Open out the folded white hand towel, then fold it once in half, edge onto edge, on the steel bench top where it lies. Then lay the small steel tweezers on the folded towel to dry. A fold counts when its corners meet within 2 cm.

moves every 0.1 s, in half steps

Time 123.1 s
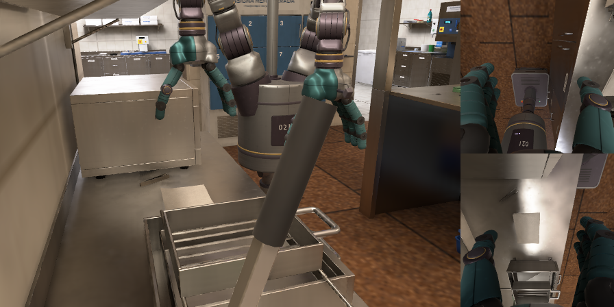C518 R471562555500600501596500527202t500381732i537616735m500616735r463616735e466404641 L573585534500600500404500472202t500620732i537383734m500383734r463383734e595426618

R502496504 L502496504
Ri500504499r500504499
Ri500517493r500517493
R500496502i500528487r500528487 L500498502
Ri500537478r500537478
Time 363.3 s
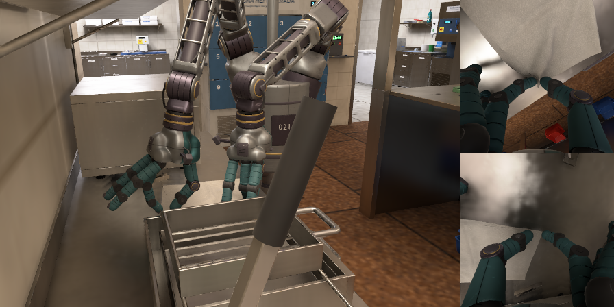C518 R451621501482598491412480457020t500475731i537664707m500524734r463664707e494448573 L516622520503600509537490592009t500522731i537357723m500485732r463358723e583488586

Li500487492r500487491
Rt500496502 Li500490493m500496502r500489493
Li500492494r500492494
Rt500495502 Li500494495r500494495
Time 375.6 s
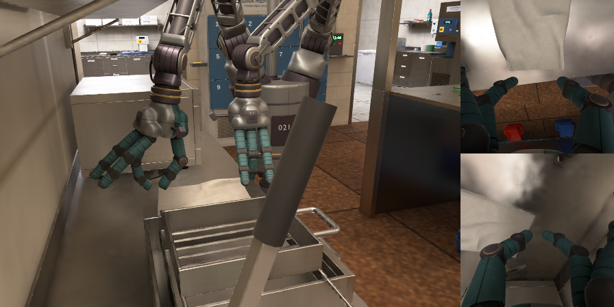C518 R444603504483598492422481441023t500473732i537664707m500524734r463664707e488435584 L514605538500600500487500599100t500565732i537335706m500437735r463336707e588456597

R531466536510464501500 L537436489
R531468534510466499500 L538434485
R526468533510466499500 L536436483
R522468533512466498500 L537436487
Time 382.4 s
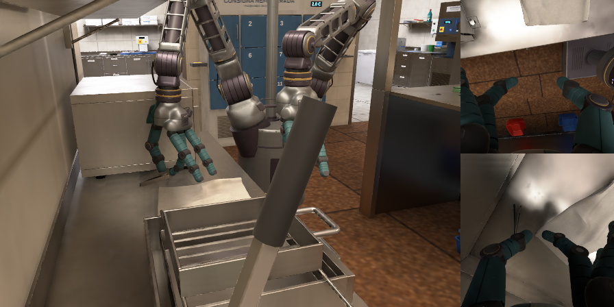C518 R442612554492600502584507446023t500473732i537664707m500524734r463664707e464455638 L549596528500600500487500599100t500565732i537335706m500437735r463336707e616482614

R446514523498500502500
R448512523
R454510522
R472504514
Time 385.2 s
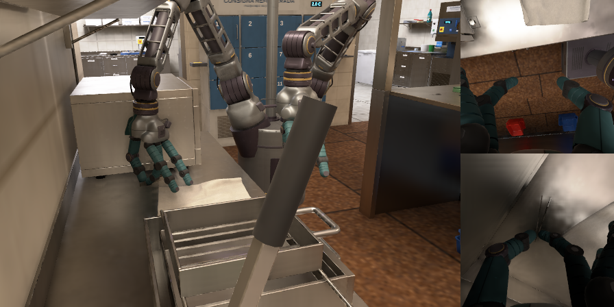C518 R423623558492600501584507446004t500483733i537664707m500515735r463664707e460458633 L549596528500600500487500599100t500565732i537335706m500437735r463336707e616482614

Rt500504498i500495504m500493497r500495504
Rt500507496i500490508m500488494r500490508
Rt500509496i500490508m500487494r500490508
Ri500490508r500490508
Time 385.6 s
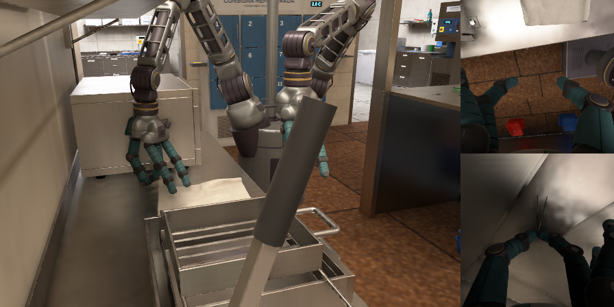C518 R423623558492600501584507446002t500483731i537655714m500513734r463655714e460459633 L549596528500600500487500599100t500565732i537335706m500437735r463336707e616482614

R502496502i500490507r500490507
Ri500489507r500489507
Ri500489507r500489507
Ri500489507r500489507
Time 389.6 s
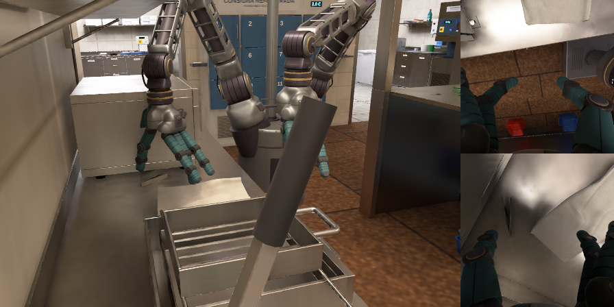C518 R443613548500600500584500446202t500382733i537664707m500616735r463665706e463457634 L549596528500600500487500599100t500565732i537335706m500437735r463336707e616482614

Rt500512499m500493500
Rm500489500
Rt500510499m500489499
Rt500506499m500490499
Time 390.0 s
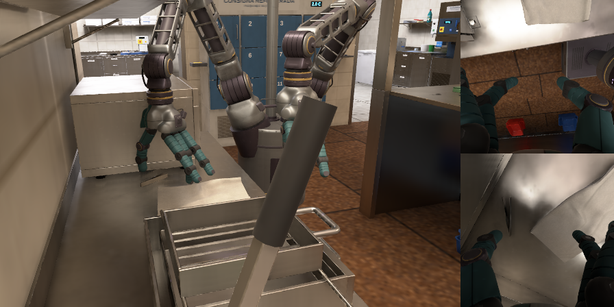C518 R443613548500600500584500446180t500395732i537664707m500603735r463665706e463457634 L549596528500600500487500599100t500565732i537335706m500437735r463336707e616482614

Rt500506500m500489500
Rt500505500m500488500
Rt500507500m500488500
Rt500507500m500488500
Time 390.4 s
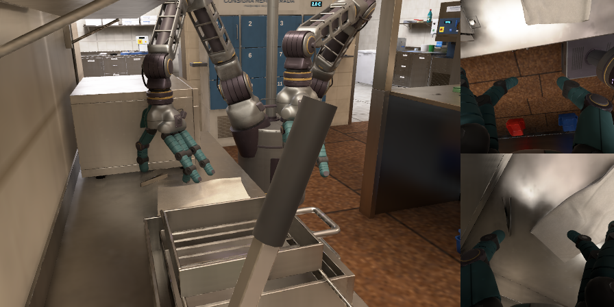C518 R443613548500600500584500446159t500402732i537664707m500589735r463665706e463457634 L549596528500600500487500599100t500565732i537335706m500437735r463336707e616482614

Rt500508500m500488500
Rt500508500m500488500
Rt500508500m500488500
Rt500508500m500488500
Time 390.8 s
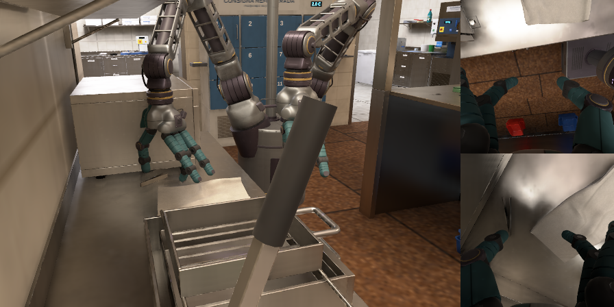C518 R443613548500600500584500446135t500411732i537664707m500574734r463665706e463457634 L549596528500600500487500599100t500565732i537335706m500437735r463336707e616482614

Rt500509500m500488500
Rt500510500m500488500
Rt500510500m500488500
Rt500510500m500488500
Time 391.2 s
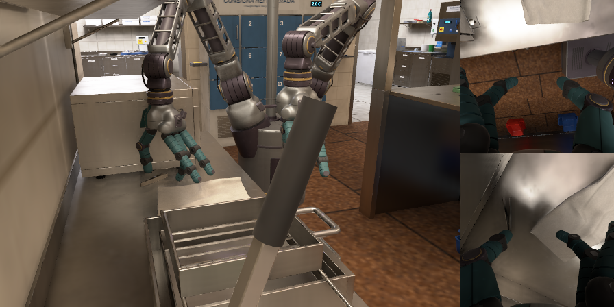C518 R443613548500600500584500446110t500421732i537664707m500560735r463665706e463457634 L549596528500600500487500599100t500565732i537335706m500437735r463336707e616482614

Rt500510500m500488500
Rt500510500m500488495
Rt500510500m500488488
Rt500511500m500489482
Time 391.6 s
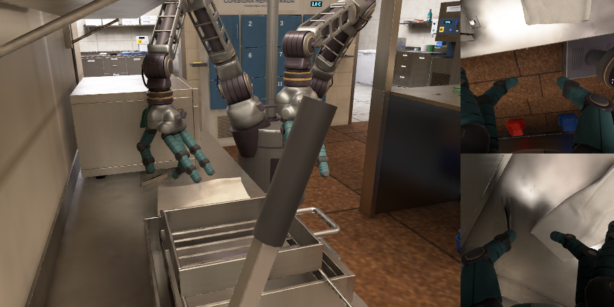C518 R443613548500600500584500446083t500433732i537664707m500543726r463665706e463457634 L549596528500600500487500599100t500565732i537335706m500437735r463336707e616482614

Rt500512500m500489482
Rt500512500m500490488
Rt500512497m500490494
Rt500512489m500492498
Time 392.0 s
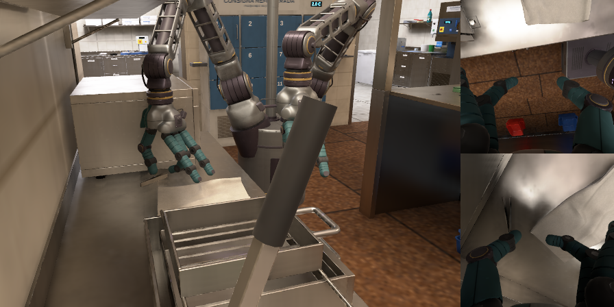C518 R443613548500600500584500446056t500447731i537664707m500531711r463665706e463457634 L549596528500600500487500599100t500565732i537335706m500437735r463336707e616482614

Rt500512484
Rt500511481
Rt500512484
Rt500509491
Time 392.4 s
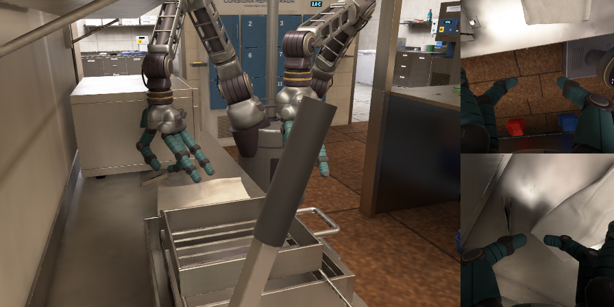C518 R443613548500600500584500446036t500463709i537664707m500527710r463665706e463457634 L549596528500600500487500599100t500565732i537335706m500437735r463336707e616482614

Rt500507496
Rt500505500
Rt500501502
Rt500501502
Rt500502500
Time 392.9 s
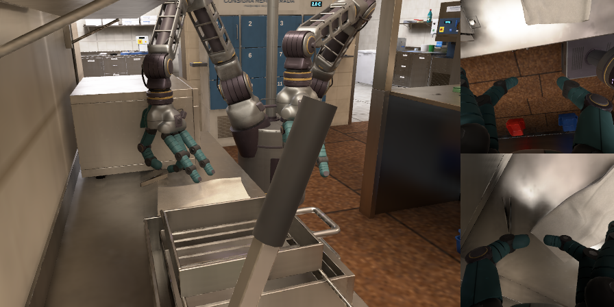C518 R443613548500600500584500446030t500469708i537664707m500527710r463665706e463457634 L549596528500600500487500599100t500565732i537335706m500437735r463336707e616482614

hold
hold
hold
Rt500501500
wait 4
R483506512502498500500t500503500m500497500
R467514522506498501500t500502499i500498501m500497499r500498502
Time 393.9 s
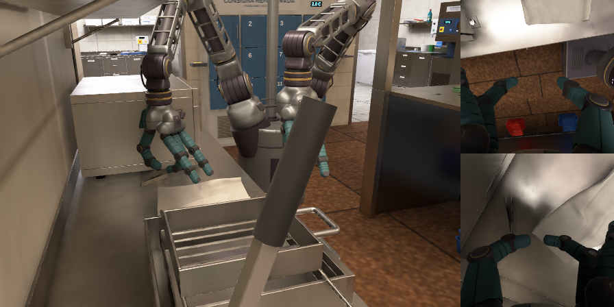C518 R440614549500600501585501447026t500471708i537664707m500526710r463665706e463457634 L549596528500600500487500599100t500565732i537335706m500437735r463336707e616482614

R457522530508498503500t500502500i500500499m500498500r500499500
R457522530506496503500t500501499i500499500m500498499r500499501
R459520527506496503500t500504498i500494505m500494497r500492507
R459518527506496503500t500499500i500501500m500499500r500501499
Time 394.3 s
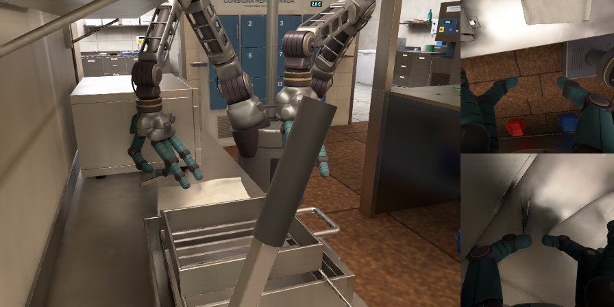C518 R431619555498600507586505449020t500474707i537660709m500521708r463660710e461459631 L549596528500600500487500599100t500565732i537335706m500437735r463336707e616482614

R463520525506498503500t500502500i500499502m500497500r500497502
R465518523504498503500t500500501i500504497m500503502r500505496
R474514517
R485512512
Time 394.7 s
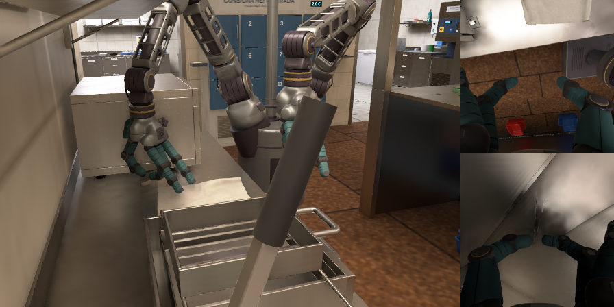C518 R424624559497600509587507451021t500474707i537663707m500523710r463665706e459461628 L549596528500600500487500599100t500565732i537335706m500437735r463336707e616482614

R495512507500500502500
R500512502
R502512502
R502512502
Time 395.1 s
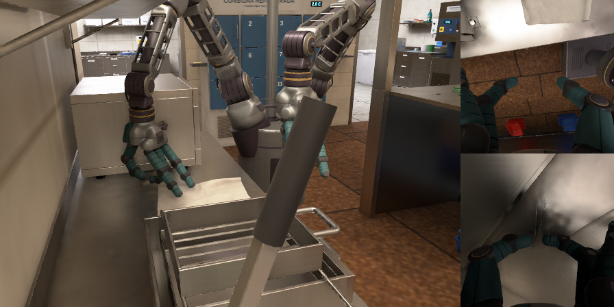C518 R424627559497600510587507451022t500474707i537664707m500524710r463665706e459463625 L549596528500600500487500599100t500565732i537335706m500437735r463336707e616482614

hold
R501502504
hold
Rr500498501
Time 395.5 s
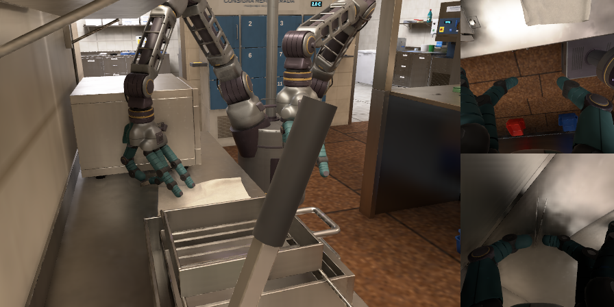C518 R424628559498600508587506451022t500474707i537664707m500524710r463666705e458463626 L549596528500600500487500599100t500565732i537335706m500437735r463336707e616482614

Rt500503500m500498500
Rt500505500m500496500
Rm500496500
R501502504t500504500m500496500
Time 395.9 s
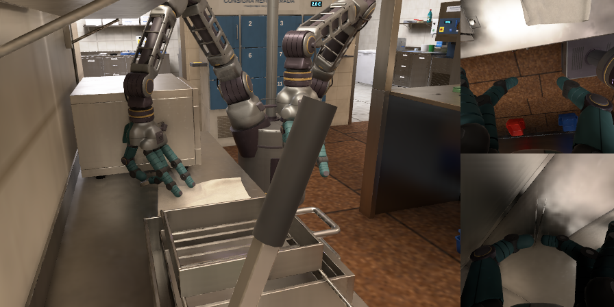C518 R424627559498600508587505451014t500478707i537664707m500520710r463662708e458463626 L549596528500600500487500599100t500565732i537335706m500437735r463336707e616482614

Rt500503500m500496500
Rt500503500m500496500
Rt500503500m500496500
Rt500504500m500496500
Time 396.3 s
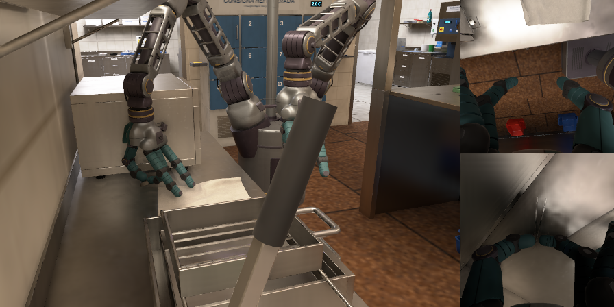C518 R424627559499600507587505451007t500481708i537664707m500516710r463662708e458463626 L549596528500600500487500599100t500565732i537335706m500437735r463336707e616482614

Rt500504500m500496500
Rt500499500m500496500
Rm500496500
Rt500501499i500499501m500498499r500501499
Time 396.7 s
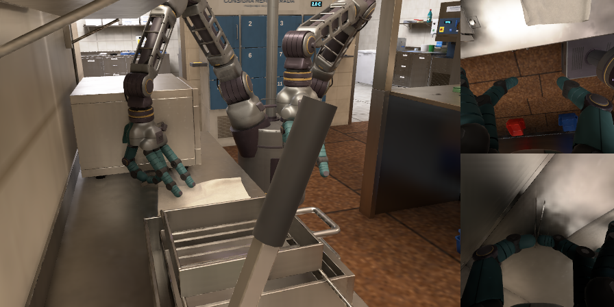C518 R424627559499600507587505451002t500481708i537664707m500512710r463662708e458463626 L549596528500600500487500599100t500565732i537335706m500437735r463336707e616482614

Rt500504499i500495504m500497498r500498502
Ri500490508m500497498r500493506
Ri500490508r500491507
Rt500504499i500490508m500496498r500490508
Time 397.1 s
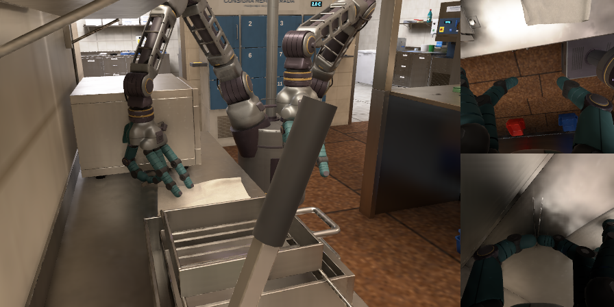C518 R424627558499600507587504451001t500483708i537655714m500512710r463659711e458463626 L549596528500600500487500599100t500565732i537335706m500437735r463336707e616482614

R499502506t500504498i500490507m500495497r500489509
Ri500490507m500494497r500489508
Rt500505497i500489507m500493496r500489508
Ri500489507r500489508
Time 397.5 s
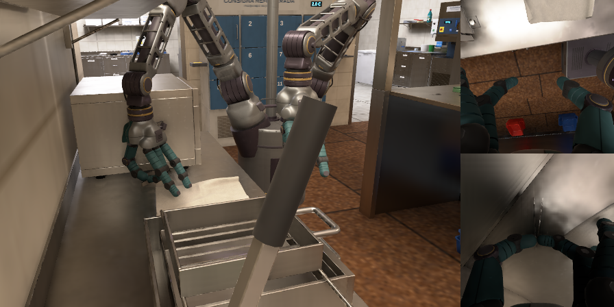C518 R425626558501600505587502451000t500484708i537646721m500512711r463651717e458462627 L549596528500600500487500599100t500565732i537335706m500437735r463336707e616482614

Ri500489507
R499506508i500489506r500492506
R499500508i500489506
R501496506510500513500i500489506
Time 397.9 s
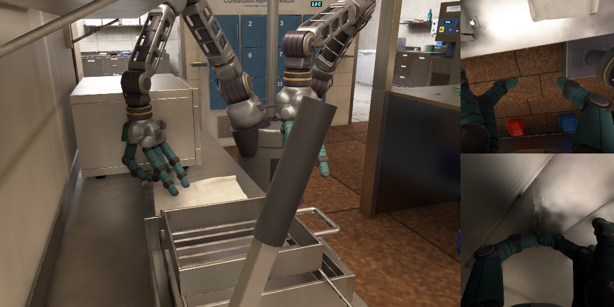C518 R424626558501600506587502451000t500484708i537638725m500512711r463647721e458462628 L549596528500600500487500599100t500565732i537335706m500437735r463336707e616482614

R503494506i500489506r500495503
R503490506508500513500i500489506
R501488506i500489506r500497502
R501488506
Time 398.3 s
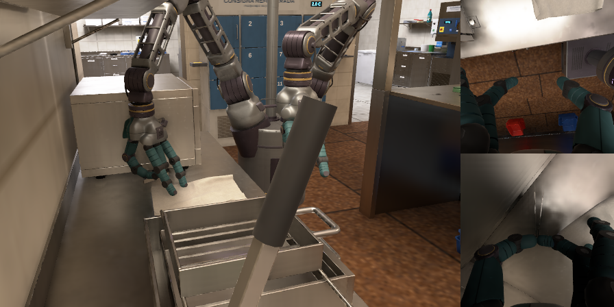C518 R424623559498600507587506451000t500485707i537629730m500510709r463639726e459461629 L549596528500600500487500599100t500565732i537335706m500437735r463336707e616482614

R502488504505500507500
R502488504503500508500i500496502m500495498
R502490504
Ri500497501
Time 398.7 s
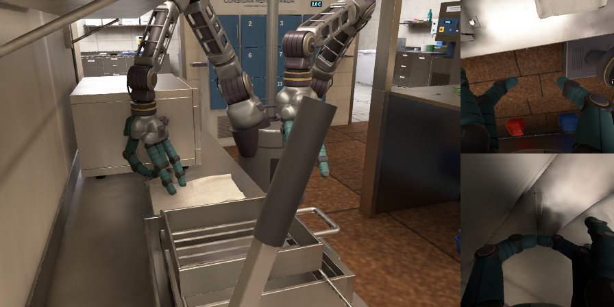C518 R424622559495600508587509451000t500486707i537626732m500509709r463639726e460460630 L549596528500600500487500599100t500565732i537335706m500437735r463336707e616482614

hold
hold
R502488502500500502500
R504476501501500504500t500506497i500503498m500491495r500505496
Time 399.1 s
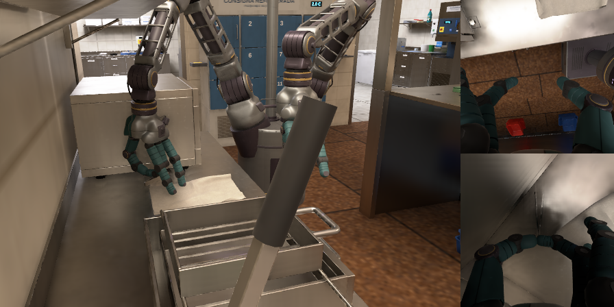C518 R424621559494599508587509451000t500486707i537625732m500509709r463639727e460460630 L549596528500600500487500599100t500565732i537335706m500437735r463336707e616482614

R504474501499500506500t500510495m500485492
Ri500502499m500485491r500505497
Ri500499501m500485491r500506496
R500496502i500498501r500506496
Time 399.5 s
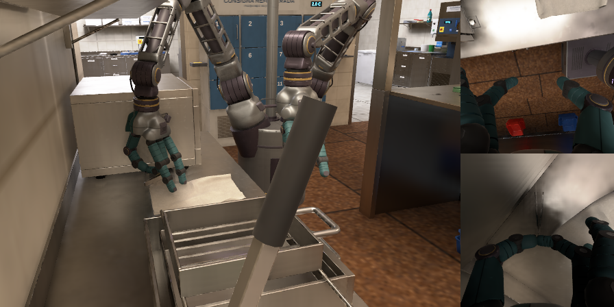C518 R425618559492599508586511451000t500487707i537627731m500509709r463639726e461459632 L549596528500600500487500599100t500565732i537335706m500437735r463336707e616482614

R504494499498504500500t500507496i500494503m500489493r500502498
R521488493496516501500t500498498i500507497m500499496r500507495
R536482485492528501500t500484501i500522488m500516501r500513491
R544480480490534501500t500481500i500530483m500520501r500523483
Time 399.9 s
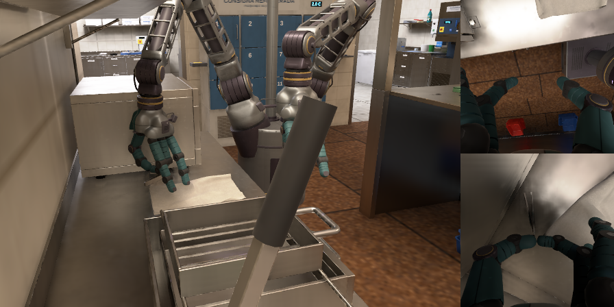C518 R430616556492600505578509438008t500479706i537639725m500516708r463642724e462458633 L549596528500600500487500599100t500565732i537335706m500437735r463336707e616482614

R546480482490534501500t500478502i500525483m500525503r500521484
R544482482492534501500t500486501i500518486m500515502r500514489
R536482485492534501500i500510491
R525488493494536499500t500497501i500512489r500506494
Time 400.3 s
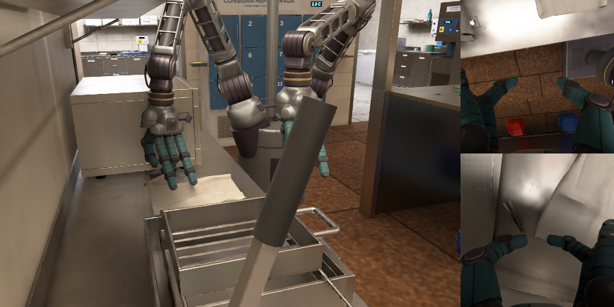C518 R438613552491600501559506419044t500463707i537658712m500535711r463656714e465456636 L549596528500600500487500599100t500565732i537335706m500437735r463336707e616482614

R514492500496536499500t500499501i500506494r500506494
R506496503496534499500i500506494m500499500r500506494
R504496503496534499500t500501500i500506494r500504497
R504496503496534499500t500502500i500506494
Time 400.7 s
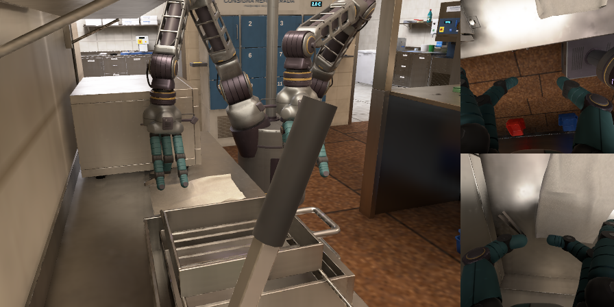C518 R439613552491600500535503406044t500462708i537658712m500534711r463656714e465455636 L549596528500600500487500599100t500565732i537335706m500437735r463336707e616482614

R502496504498536500500i500506494r500505496
R502496504498536500500t500501500r500506494
R504496503496534501500i500507494r500506494
R505496505496534499500i500507494r500506494
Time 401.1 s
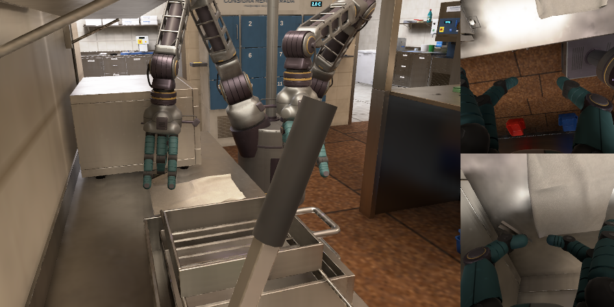C518 R439613552491600501508501400043t500463708i537660711m500534711r463658712e466455636 L549596528500600500487500599100t500565732i537335706m500437735r463336707e616482614

R503496506496534499500r500504496
R501498506496536501500
R501498506498536500500
R503498506498534500500r500504496
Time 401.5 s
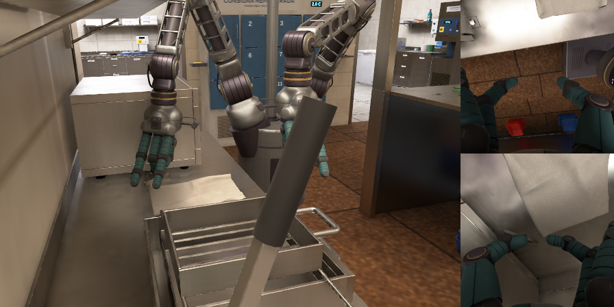C518 R439614553491600501481499402043t500463708i537664707m500534711r463655714e466455636 L549596528500600500487500599100t500565732i537335706m500437735r463336707e616482614

R501496504496534501500r500504496
R501498506496534501500r500504497
R501496506496534499500
R503498506496536499500
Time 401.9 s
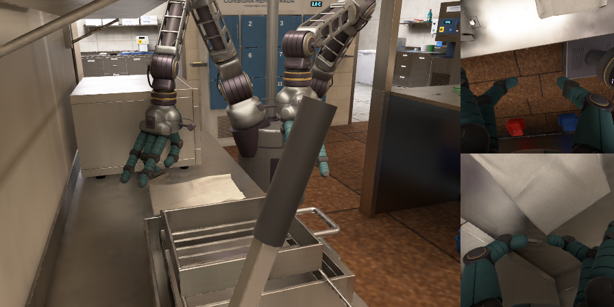C518 R439614553491600501455497411043t500463708i537664707m500534711r463657713e466455637 L549596528500600500487500599100t500565732i537335706m500437735r463336707e616482614

R501498506496536501500r500506494
R499500510498534500500r500506494
R498500512498534500500r500506494
R492502519498534500500r500507494
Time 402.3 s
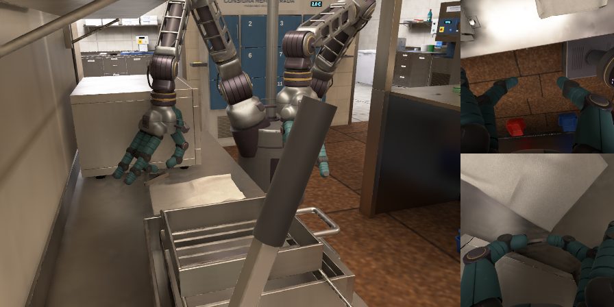C518 R439615555491600501433495426043t500463708i537664707m500534711r463657713e467455637 L549596528500600500487500599100t500565732i537335706m500437735r463336707e616482614

R489506526498536500500
R487508528498536502500
R485508528498534502500r500504496
R485506528498534502500
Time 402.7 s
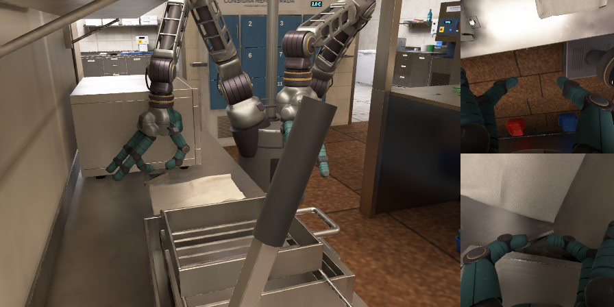C518 R435617561490599503416493447043t500463708i537664707m500534711r463662709e466454638 L549596528500600500487500599100t500565732i537335706m500437735r463336707e616482614

R486508530498536500500
R485508528500536500500r500504496
R487506526500532502500
R494502515500518502500r500506495
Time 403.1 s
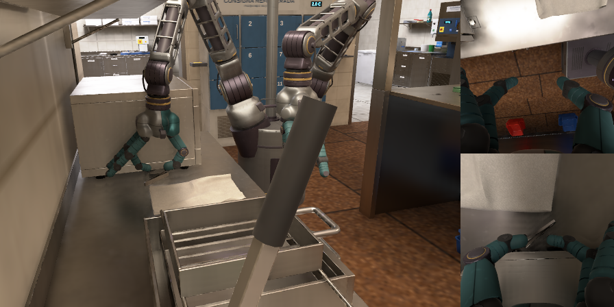C518 R432619566491599505405492470043t500463708i537664707m500534711r463660710e466454638 L549596528500600500487500599100t500565732i537335706m500437735r463336707e616482614

hold
R501496504r500504496
Rr500500499
R501498504r500499501
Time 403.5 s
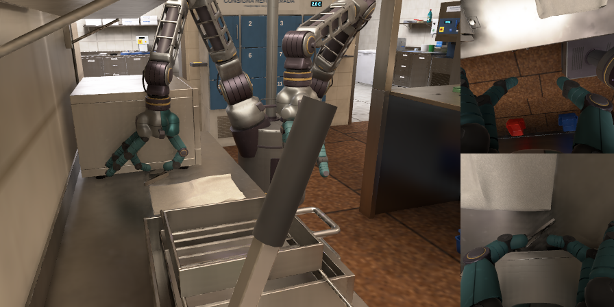C518 R432619566491599505405492470043t500463708i537664707m500534711r463664706e466454638 L549596528500600500487500599100t500565732i537335706m500437735r463336707e616482614

R495506505
R489516507502500502500
R489520507
R495518505
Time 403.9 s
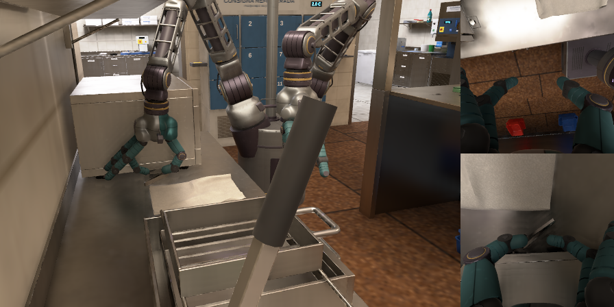C518 R430623567490599506405492470043t500463708i537664707m500534711r463664707e466456635 L549596528500600500487500599100t500565732i537335706m500437735r463336707e616482614

R499514504
R501514504
R502512504
R502512502
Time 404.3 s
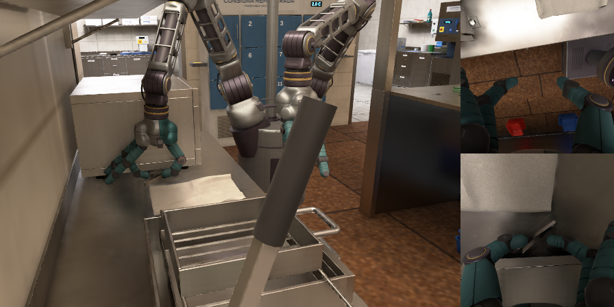C518 R430627567490599506405492470043t500463708i537664707m500534711r463664707e466457631 L549596528500600500487500599100t500565732i537335706m500437735r463336707e616482614

hold
hold
hold
hold
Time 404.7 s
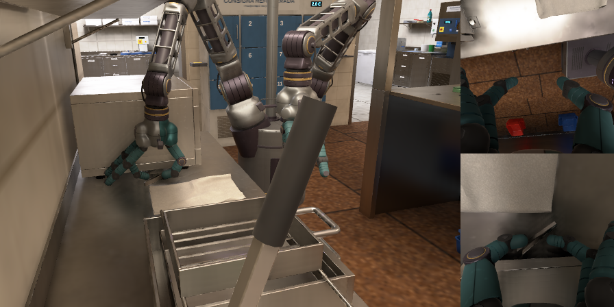C518 R430628567490599506405492470043t500463708i537664707m500534711r463664707e466457631 L549596528500600500487500599100t500565732i537335706m500437735r463336707e616482614

hold
Rt500501500m500499500
R500498502500500498500t500503499i500498502m500495498r500498502
R502498502t500505500i500500499m500495500r500500499
R502498502t500502499i500499500m500497499r500500499
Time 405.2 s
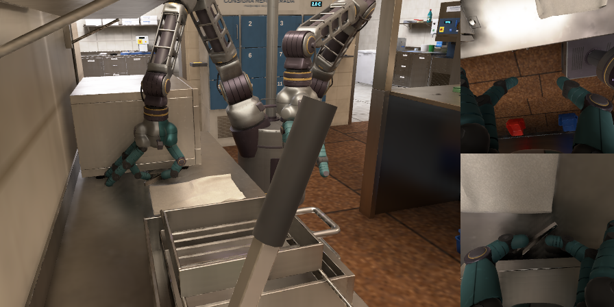C518 R430628567491599506405493470035t500466708i537662708m500530710r463661709e466457630 L549596528500600500487500599100t500565732i537335706m500437735r463336707e616482614

Rt500505498i500497502m500492497r500497503
R500496502t500502500i500502499m500499500r500504496
Rt500501499i500498502m500496499r500504496
Rt500500501i500502498m500501502r500505495
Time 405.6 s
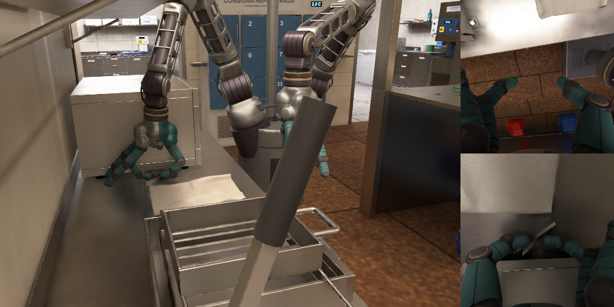C518 R430628567491599506405493470029t500469707i537662709m500526709r463662709e466457630 L549596528500600500487500599100t500565732i537335706m500437735r463336707e616482614

Rt500499500i500501499m500501501
R502498502t500502500i500498502m500497500r500498502
Rt500502501i500501499m500499501r500501500
Rt500502500i500499501m500498500r500499501
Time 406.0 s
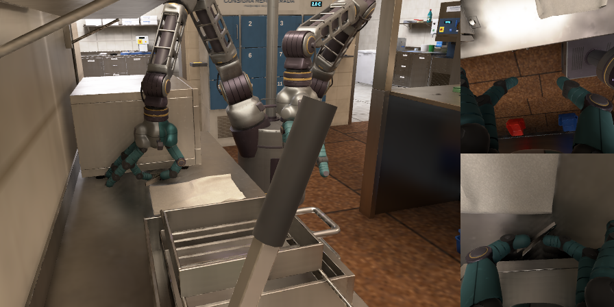C518 R430629567491599506405493470028t500470708i537662708m500525710r463663708e466458630 L549596528500600500487500599100t500565732i537335706m500437735r463336707e616482614

Rt500504499i500491507m500496499r500491507
Rt500504498m500495497r500490508
Rt500507497i500490508m500490495r500490508
Rt500507497i500490507m500491496r500490507
